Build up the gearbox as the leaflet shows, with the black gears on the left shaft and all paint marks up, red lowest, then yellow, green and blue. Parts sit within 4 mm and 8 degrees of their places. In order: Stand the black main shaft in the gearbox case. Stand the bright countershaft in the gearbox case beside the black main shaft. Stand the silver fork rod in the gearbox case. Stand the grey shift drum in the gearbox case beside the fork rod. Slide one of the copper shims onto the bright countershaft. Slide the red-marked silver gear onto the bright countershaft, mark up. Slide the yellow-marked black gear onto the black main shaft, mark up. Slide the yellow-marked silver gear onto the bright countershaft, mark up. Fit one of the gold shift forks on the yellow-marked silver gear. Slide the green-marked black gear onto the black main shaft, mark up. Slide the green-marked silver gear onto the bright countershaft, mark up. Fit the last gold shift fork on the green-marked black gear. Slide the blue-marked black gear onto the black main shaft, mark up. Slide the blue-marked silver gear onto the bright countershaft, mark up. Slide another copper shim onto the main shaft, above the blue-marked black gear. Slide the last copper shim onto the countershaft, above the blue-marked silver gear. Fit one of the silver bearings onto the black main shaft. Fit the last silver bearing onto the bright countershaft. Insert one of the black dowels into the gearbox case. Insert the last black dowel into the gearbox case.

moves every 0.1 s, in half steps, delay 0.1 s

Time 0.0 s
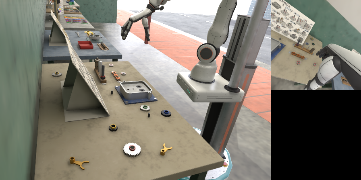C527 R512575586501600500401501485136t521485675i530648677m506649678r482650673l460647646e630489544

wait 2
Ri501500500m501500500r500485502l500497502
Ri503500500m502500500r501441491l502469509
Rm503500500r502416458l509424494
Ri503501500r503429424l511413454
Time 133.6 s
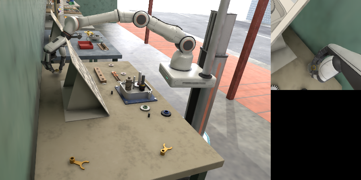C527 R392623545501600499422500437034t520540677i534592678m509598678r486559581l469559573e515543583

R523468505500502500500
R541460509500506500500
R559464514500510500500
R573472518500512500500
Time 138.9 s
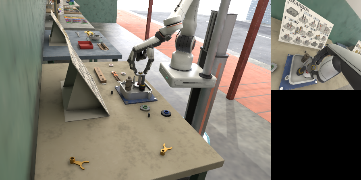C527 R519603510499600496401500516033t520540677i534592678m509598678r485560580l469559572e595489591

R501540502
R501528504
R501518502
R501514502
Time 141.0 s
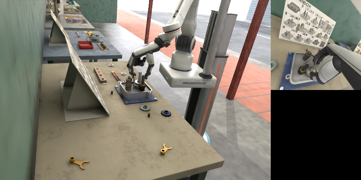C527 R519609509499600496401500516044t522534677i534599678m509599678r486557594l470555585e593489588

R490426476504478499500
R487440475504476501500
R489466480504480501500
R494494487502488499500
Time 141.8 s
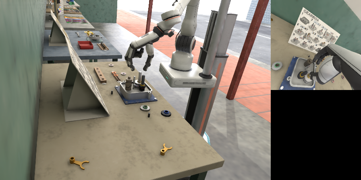C527 R516595503500600500400500496044t522534677i534599678m509599678r486557594l470555585e595489591

R501498504
hold
Rt499495501i499507501m499494497
Rt499480503i496522503m498476481
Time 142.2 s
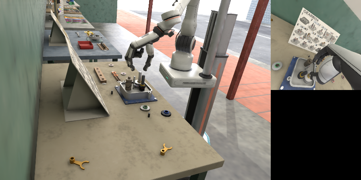C527 R516595503500600500400500496044t522534677i534599678m509599678r486557594l470555585e595489591

Rt500466502i493537501m499463453
Rt501462499i493539497m500473445
Rt501471496i492526495m501489456
Rt500483496i494513496m501499474
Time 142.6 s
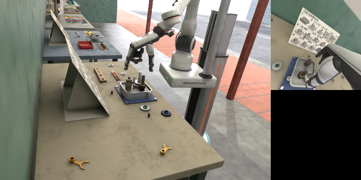C527 R516595503500600500400500496085t521496678i526641679m508562624r486557594l470555585e595489591

Rm501499487
hold
Rm500500498
hold
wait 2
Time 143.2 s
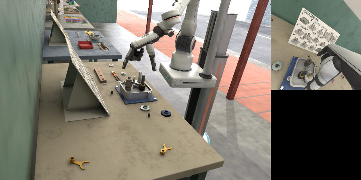C527 R516595503500600500400500496099t521484675i521649676m509562606r486557594l470555585e595489591

B500501500
B499506500
B497516500
B494527500
B493536500
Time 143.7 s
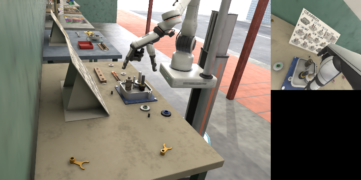C527 R516595500500600500400500496099t521484675i521649676m509562606r486557594l470555585e596489589

B491545501
B490552501
B488558500
B487563500
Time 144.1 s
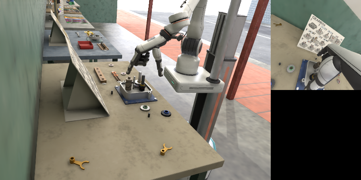C527 R523595482500600500400500496100t521484675i521649676m509562606r486557594l470555585e602489571

B487564501
B487566501
B487565501
B488563501
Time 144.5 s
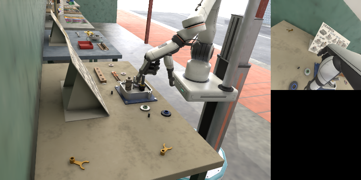C527 R533595455500600500400500496100t521484675i521649676m509562606r486557594l470555585e612489544

B489557500
B489552500
B491545500
B493535501
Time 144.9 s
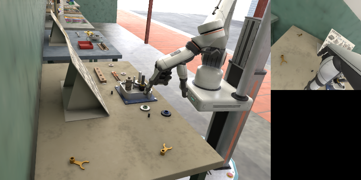C527 R542595431500600500400500496100t521484675i521649676m509562606r486557594l470555585e621489520

B495526501
B497515500
hold
hold
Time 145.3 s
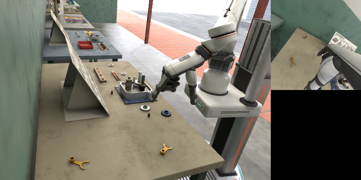C527 R547595419500600500400500495100t521484675i521649676m509562606r486557594l470555585e626489509

B500500500
hold
hold
hold
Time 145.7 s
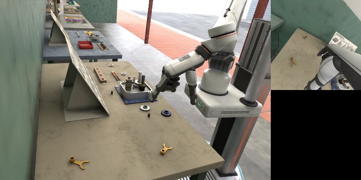C527 R547595420500600500400500495100t521484675i521649676m509562606r486557594l470555585e626489508

hold
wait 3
R498496501t500504501i500497501
R485486494500498500500t500511501i500487502
R468478486500494500500t500516501i500482502
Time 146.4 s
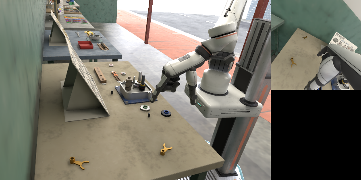C527 R547594419500600500400500495096t521487676i521647676m509562606r486557594l470555585e626489508

R442486473500488500500t500514501i500485501
R421504461500482500500t500512500i500488500
R409516455500480500500t500513500i500488500
R406520453499480503500t500512500i500488500
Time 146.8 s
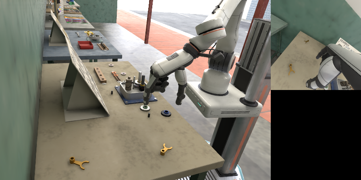C527 R533593412501600501401501485068t521505677i521626678m509562606r486557594l470555585e621489501

R406520453497480503500t500511500i500488500
R404520452497482503500t500510500i500488500
R404520452497482503500t500509500i500488500
R404520452497480503500t500509500i500488500
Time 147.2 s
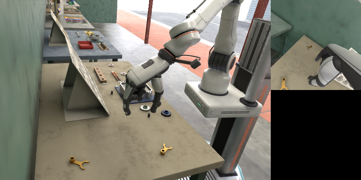C527 R512598401501600502405502470046t521519677i521610678m509562606r486557594l470555585e607494488

R406520453495480504500t500509500i500488500
R406520453495480504500t500510500i500488500
R406520453497480503500t500510500i500494500
R404520452497480503500t500511500i500495500
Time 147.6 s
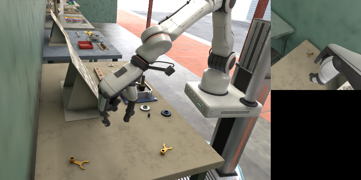C527 R492603390501600502410502456028t521530677i522596678m509562606r486557594l470555585e592503477

R406522453495482504500t500502499i500495499m500500499r500500499l501500499
R409524455495482504500t501507498i501488497m500500496r500500497l501501497
R418530458497482503500t500503500i499499500m500500501r500499500l501500500
R424538462497484503500t500506499i500497499m500500501r500500499l500501500
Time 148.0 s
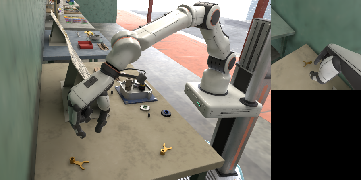C527 R471609380501600502418502443015t522538676i523588677m509562603r486557592l470556583e575520467

R441548469495488504500t499497501i499505501r500500501l500500502
R457556479495492504500t499499501r500500501
R475550487t500499501r500500501
R492538494
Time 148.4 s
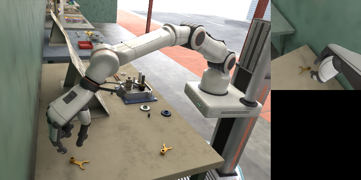C527 R459620374501600501423502436017t521539677i522592678m509562605r486557594l470556585e563540461

R500518500
R503506501
hold
hold
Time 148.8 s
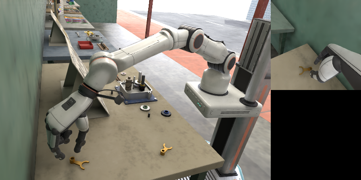C527 R459624373500600500423500436016t521540677i522592678m509562605r486557594l470556585e562543460

R503496501500498500500
hold
hold
hold
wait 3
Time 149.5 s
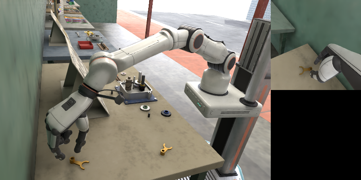C527 R459624373500600500423500436016t521540677i522592678m509562605r486557594l470556585e562543460

R507508502
R511518501
R510524499
R506520500
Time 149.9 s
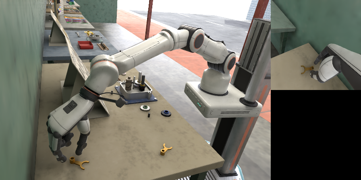C527 R460626373500600500423500436016t521540677i522592678m509562605r486557594l470556585e563543460

R503516503
R501508504
R501504504
hold
R501504502
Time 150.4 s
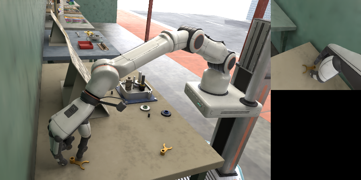C527 R461630373500600500423500436016t522540677i522592678m509562605r486557594l470556585e562543460

hold
Rt500504500i500499500
Rt500506500i500497501
hold
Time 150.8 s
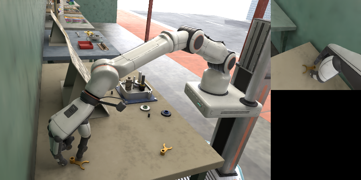C527 R460630373500600500423501436015t522540677i522591678m509562605r486557594l470556585e562544460

Rt500507499i500496500
Rt500506500i501493500
hold
Rt500504500i501493500
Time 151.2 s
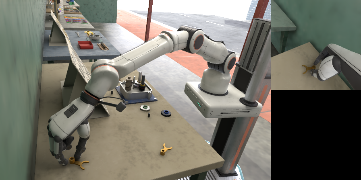C527 R460630372500600500423500436006t522547677i522588679m509562605r486557594l470556585e562544460

Rt500505500i501492499
Rt500505500i501491499
Rt500504499i501492498
R504504505t501513495i502484494m500500497r500501497l500500497
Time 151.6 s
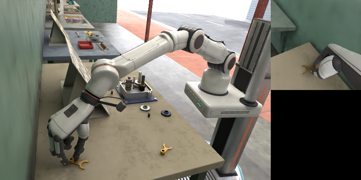C527 R460629372499600499423499436002t522550678i523584680m509562605r486557594l470556585e562543460

R504500505t502522491i504475490m500500495r500500496l501500496
R504494505t502525490i504474489r500500496
R503484503t502526491i504475490m500500495r500500496l501501496
R503476501t502522493i504478492m500500496r500500496
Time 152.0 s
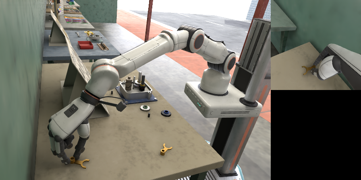C527 R460629373500600500423500436000t521550676i522582678m509562601r486557590l470556581e563543460

R503472501t502514496i502485495m500500496r500501496l501501497
R501474504t503512497i502489497m500500496r500501496l500501497
R501482504m500500496r500501496l500501497
R501490502i502488496m500500496r500501496l500501497
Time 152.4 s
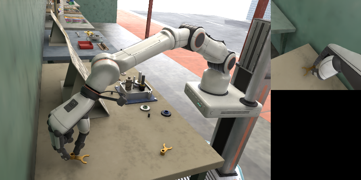C527 R460624373500600500423500436001t521550677i522582679m509562595r486558585l470557577e563541460

Rm500500496r499501496l500501497
hold
Rm500501497r499502498l500501498
hold
R503498503
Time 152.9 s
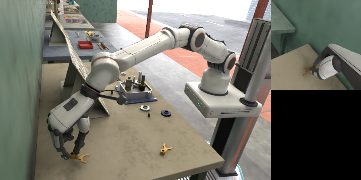C527 R460624373500600500423500436002t521550677i523582679m509563590r486560580l469559573e563541460

R503496503
hold
hold
hold
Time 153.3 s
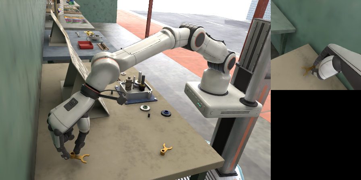C527 R461624373500600500423500436002t521550677i523582679m509564590r485560580l469559572e563541460

R507480515498498501500
R513464532498496501500
R522456558500490500500t503514496i502487496r500501499
R533466580499484498500t503513496i502489496m500501499
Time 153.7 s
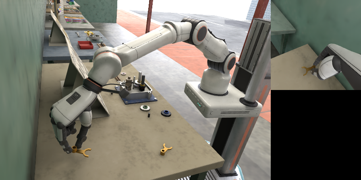C527 R462620376499600499424499435002t521550677i523582679m509564590r485560580l469559572e565535463

R536470595499480498500t503514496i502487496
R538474601501478497500t502517495i502485495
R539476605501478497500t503519494i503482494
R539478603501478496500t503521493i503480493
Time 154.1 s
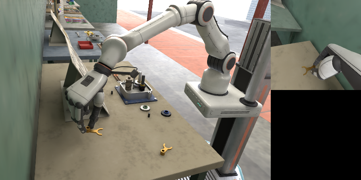C527 R469614394499600499434499425002t522550677i523582679m509565589r486561579l469559572e571518475

R539478603501478496500t503523492i504477492
R539478603501478496500t504525491i504475490
R539478603501478496500
R538478601502480493500
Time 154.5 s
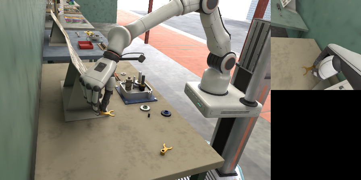C527 R479609418499600498449498414001t522551676i523582679m509565589r486561579l469559572e578507488

R539478603502478493500
R539478603503478495500
R539478603503478495500
R541478602503478495500
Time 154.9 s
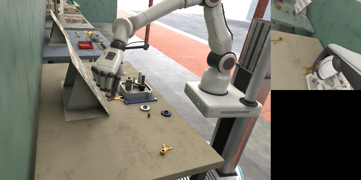C527 R487604440501600498462499407001t522551676i522582678m509565589r486561579l469559572e585500498

R539478603503478495500
R538478601503478495500
R539478603503478495500
R540478600503480495500
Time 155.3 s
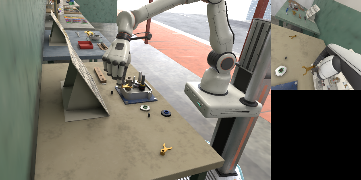C527 R496600461501600498478499403001t522551676i522582678m509565589r486561579l469559572e591496506

R541478602502478493500
R538478601502478493500
R536480602503478495500
R537482597503480495500
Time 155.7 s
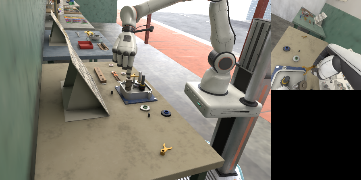C527 R504595483502600498493498400001t522551676i522581678m509564589r486561579l469559572e595494512

R534492588504482494500
R527506569504484494500
R516520541
R506524517503496495500
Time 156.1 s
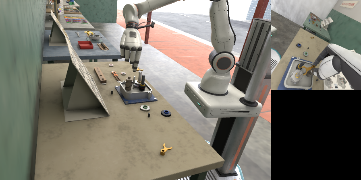C527 R511595499503600499505499400001t522551676i522581678m509564589r486561579l469559572e597494516

R502518506
Rt502519494i503482494
Rt501512496i502489496r500501499
hold
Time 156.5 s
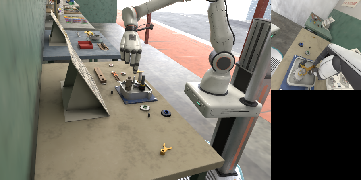C527 R511598500505600500506500400001t522550677i522582678m509564589r486561579l469559572e594495516

Ri502489496
hold
hold
hold
hold
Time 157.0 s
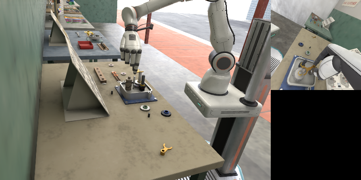C527 R511598500505600500506500400002t522550676i523583678m509565589r486561579l469559572e594495516

R501498497499500498500
R501500496499500496500
R499504496496498495500
R499508498
R502514499499500498500
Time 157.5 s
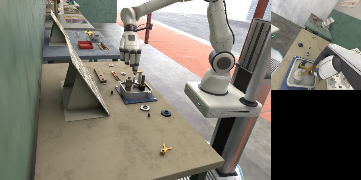C527 R511598500507600499507498400002t522550676i523583678m509565589r486561579l469559572e592496517

R504520499
R502520499
R500516500
R502518499
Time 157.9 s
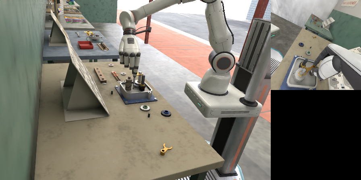C527 R511602499508600499507498400002t522550676i523583678m509565589r486561579l469559572e590497517

R502524499
R502528499
R502526499
R502522499
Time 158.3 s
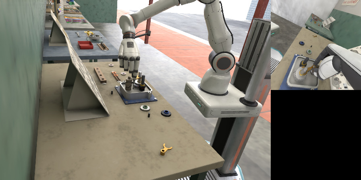C527 R511607499509600499507498400002t522550676i523583678m509565589r486561579l469559572e588498517

R502518499t502515496i502486496
R503512501500496500500t502512497i502488497
R503504501500494500500
R500498500501494502500
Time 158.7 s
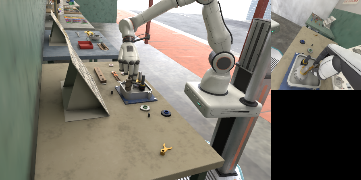C527 R511612499509600499508498400002t522551676i523583679m509565589r486561579l469559572e586499517

R500498500501496502500i501487496
R502498499500500500500
R503498501499504498500
R503498501500506500500
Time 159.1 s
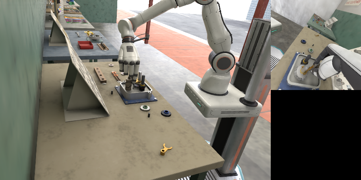C527 R511612499508600499511498401002t522551677i522583679m509564589r486561579l469559572e585499517

R503500501500508500500
R503500501500508500500
R503498501498506501500
R503498501499504503500
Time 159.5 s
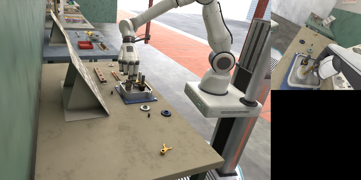C527 R511612499509600499506498400002t522551677i522583679m509564589r486561579l469559572e586499518

hold
R502500499500498500500
R502500499500494500500
R500500500500494500500
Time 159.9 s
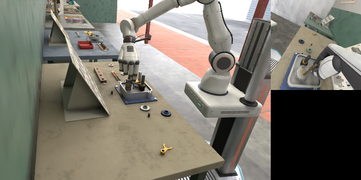C527 R511612499508600498504498400002t522551677i522583679m509564589r486561579l469559572e587498518

R500498500500494500500
R502498499500492500500
R502500499500492500500
hold
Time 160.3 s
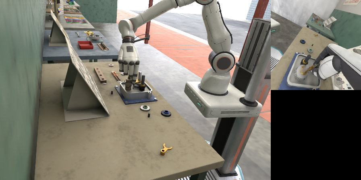C527 R511612499508600498509498400002t522551677i522583679m509564589r486561579l469559572e586499518

R503500501500502500500
R503498501500506500500
R503500501500506500500
R503502501500504500500
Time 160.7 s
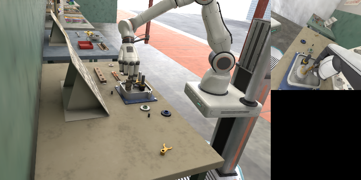C527 R511613499508600498510498401002t522551677i522583679m509564589r486561579l469559572e585499518

R503504501
R503502501
hold
hold
